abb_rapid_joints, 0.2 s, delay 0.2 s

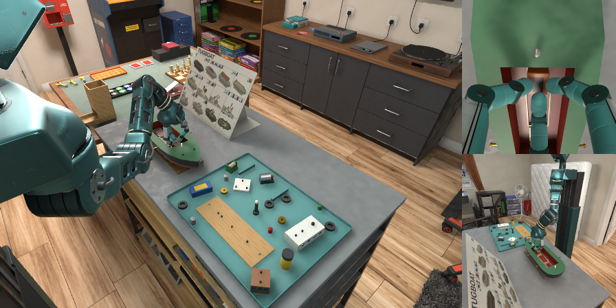R joints -50 53 69 -41 -107 -116, 489 382 922, 1 4 -100, -86 51 1, 10, tips 0 -18 152, 16 9 152, -4 2 146. Torso joints 587. Base. Camera 64 -465 1586, 50 60 -63, 76 -65 0
MoveAbsJ [-49.8,52.9,69.3,-40.5,-107.1,-116.3], vmax, fine, tool0;
g_MoveTo 10.4;
Set_thumb [0.0,-17.7,152.5];
Set_index [15.6,9.0,152.1];
Set_middle [-4.2,2.4,145.6];
Set_torso [586.7];
Set_base [0.0,0.0,0.0];

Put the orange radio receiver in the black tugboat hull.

MoveAbsJ [-49.0,50.2,73.7,-37.8,-105.8,-116.2], vmax, fine, tool0;
g_MoveTo 0.0;
Set_thumb [0.0,-6.6,147.4];
Set_index [3.2,2.1,145.7];
Set_middle [-4.7,2.7,146.1];
